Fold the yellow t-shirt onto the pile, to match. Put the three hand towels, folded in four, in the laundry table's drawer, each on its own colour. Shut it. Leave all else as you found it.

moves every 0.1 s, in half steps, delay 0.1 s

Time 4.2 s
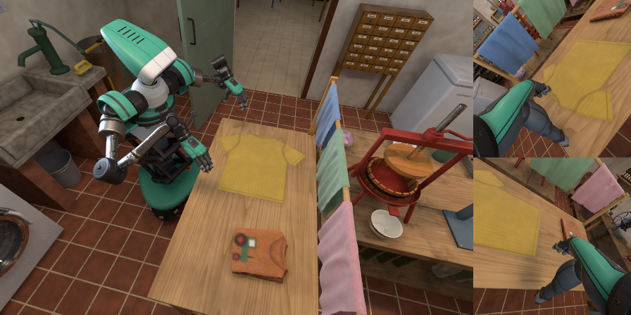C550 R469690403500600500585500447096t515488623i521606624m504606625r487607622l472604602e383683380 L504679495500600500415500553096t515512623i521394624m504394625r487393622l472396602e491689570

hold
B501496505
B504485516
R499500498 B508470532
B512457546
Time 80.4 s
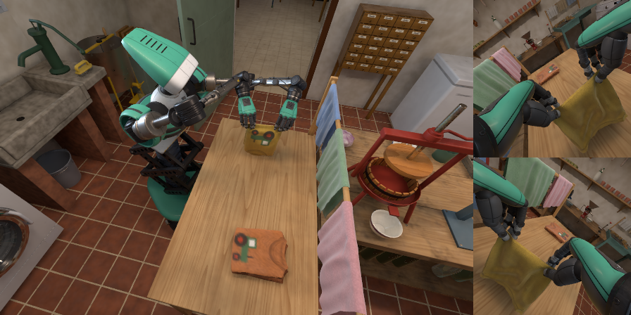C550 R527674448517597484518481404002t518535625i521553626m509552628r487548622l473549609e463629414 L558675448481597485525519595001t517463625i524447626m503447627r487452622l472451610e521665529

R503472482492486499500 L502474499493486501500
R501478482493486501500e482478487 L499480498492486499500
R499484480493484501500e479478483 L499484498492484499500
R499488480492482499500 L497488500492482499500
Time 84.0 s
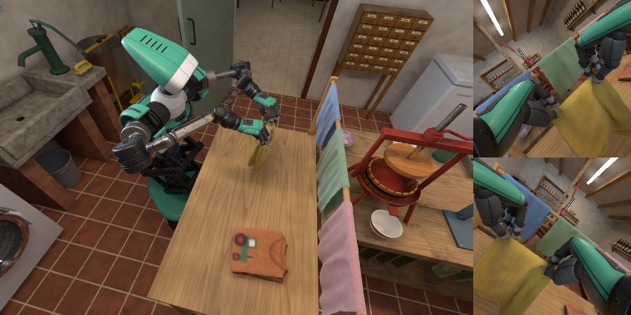C550 R536663414548587498587452488001t522536625i520553627m508551627r487547621l473549609e424637364 L547664443534587465429548552001t514462625i524447626m503445628r487452622l472451610e516662554

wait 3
B500495501
B501488503
B501480506
B502473507
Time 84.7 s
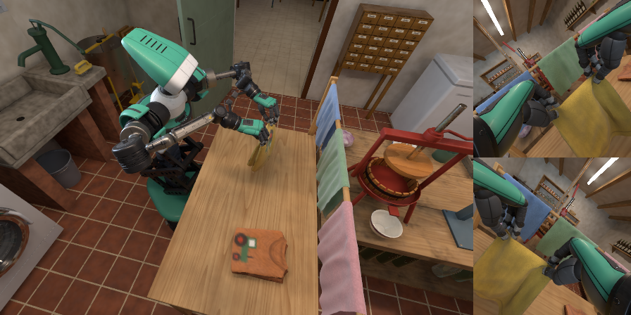C550 R535663413548588498587452489001t522536625i520553627m508551627r487547621l473549609e423637362 L547664442534587465429548551001t514462625i524447626m503445628r487452622l472451610e515662552

B502465509
B502458510
B502452512
B503447514
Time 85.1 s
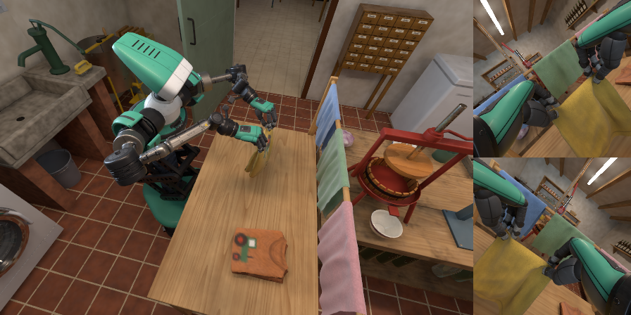C550 R532663403548588499587452491001t522536625i520553627m508551627r487547621l473549609e422637350 L543664432535587466428548550001t514462625i524447626m503445628r487452622l472451610e508662542

B504442515
B504437516
B505434517
B505431518
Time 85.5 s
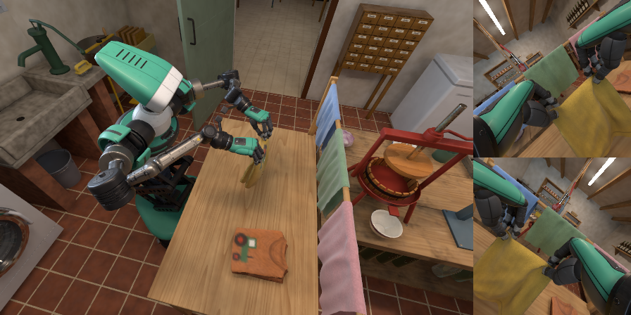C550 R527663386548587501587452494001t522536625i520553627m508551627r487547621l473549609e419637329 L537664416537587467426548547001t514462625i524447626m503445628r487452622l472451610e498662524

B505428518
B505427519
B505427519
B505427519
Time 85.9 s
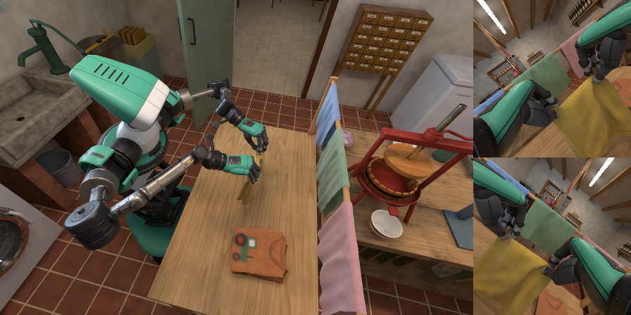C550 R523663368548587503588452498001t522536625i520553626m508550627r487547621l473549609e418637302 L531664398538587469424548543001t514462625i525447626m503445628r487452622l472451610e486662501

B505427519
B505430518
B504433517
B504436516
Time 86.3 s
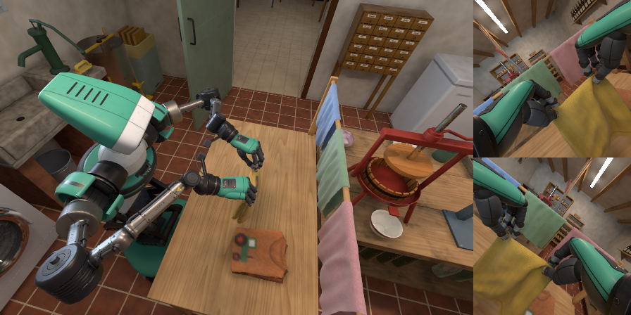C550 R519663346548587506587452503001t522536625i520553626m508550627r487547621l473549609e417637275 L525664376540587471422548539001t513462625i525447626m503445628r487452622l472451610e475662478

R500498503 B504440515
B503445514
B503451513
B503457511
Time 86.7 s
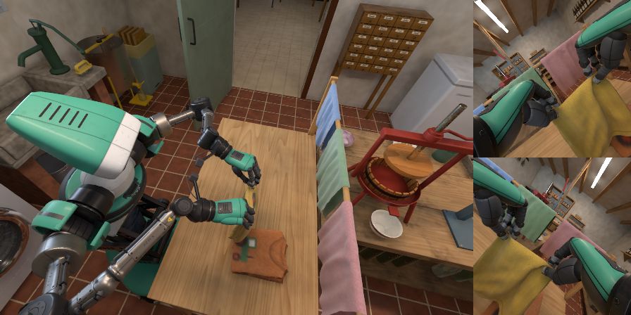C550 R516663327548587508587452507000t522536625i520553626m508550627r487547621l473549609e418637252 L521664357541587473420548536001t513462625i525447626m503445628r487452622l472451610e467662457

B502463509
B501470508
B501478506
B501486503
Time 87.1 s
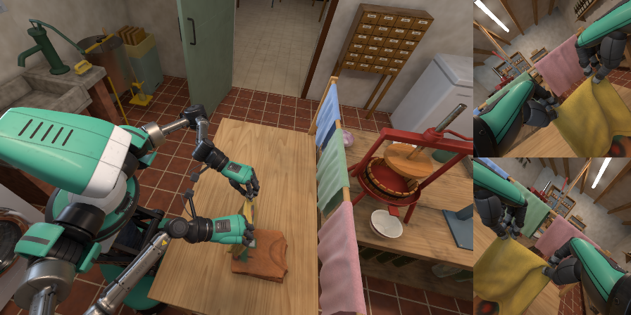C550 R515663313547587510587452510000t522536625i520553626m508550627r487547621l473549609e419637238 L519664344542587475419548533001t513461624i525447626m503445628r487452622l472451610e462662444

B501493502
hold
hold
hold
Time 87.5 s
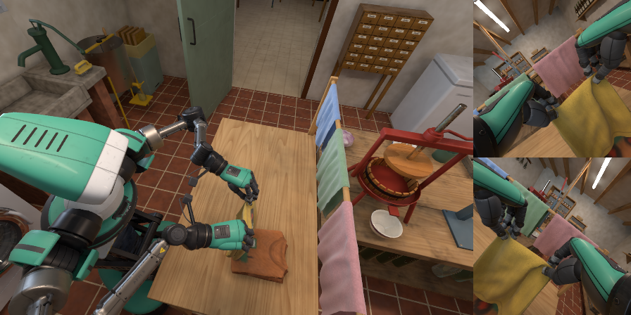C550 R515663311547587510587452511000t522536625i520553626m508550627r487547621l473549609e419637234 L519664342542587475419548532001t513461624i525447626m503445628r487452622l472451610e461662441

hold
hold
hold
hold
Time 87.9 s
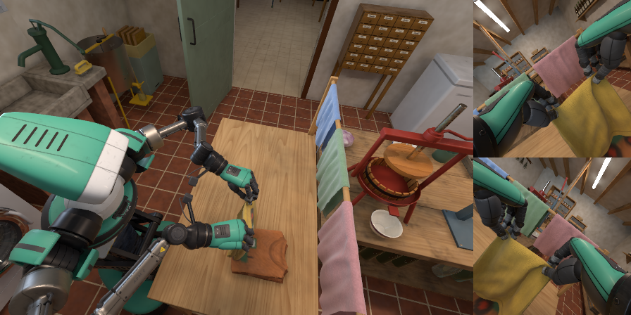C550 R515663311547587510587452511000t522536625i520553626m508550627r487547621l473549609e419637234 L519664342542587475419548532001t513461624i525447626m503445628r487452622l472451610e461662441

hold
hold
hold
hold
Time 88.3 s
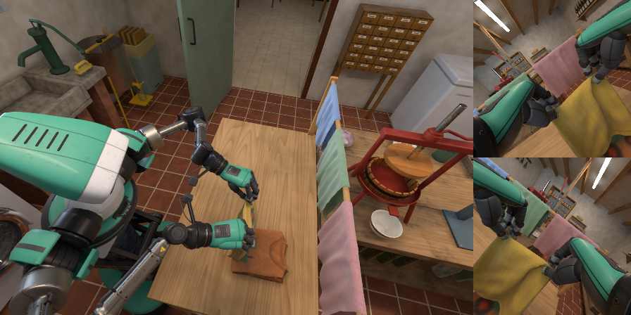C550 R515663311547587510587452511000t522536625i520553626m508550627r487547621l473549609e419637234 L519664342542587475419548532001t513461624i525447626m503445628r487452622l472451610e461662441

hold
hold
hold
hold
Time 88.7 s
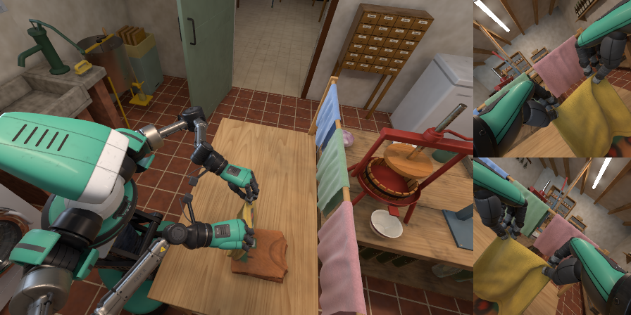C550 R515663311547587510587452511000t522536625i520553626m508550627r487547621l473549609e419637235 L519664342542587475419548532001t513461624i525447626m503445628r487452622l472451610e461662441

hold
hold
hold
hold
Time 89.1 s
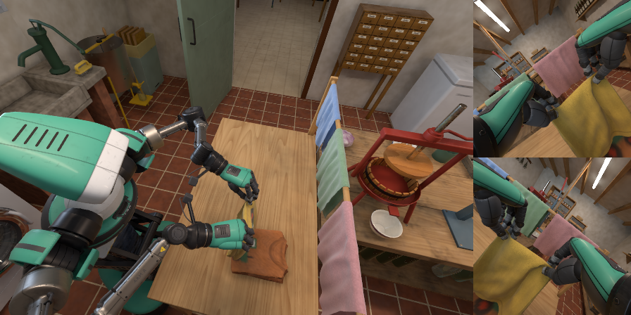C550 R515663311547587510587452511000t522536625i520553626m508550627r487547621l473549609e419637235 L519664342542587475419548532001t513461624i525447626m503445628r487452622l472451610e461662441

hold
hold
hold
R515500496500500497500 L515500496500500497500
R531502493499498496500 L529502492499498496500
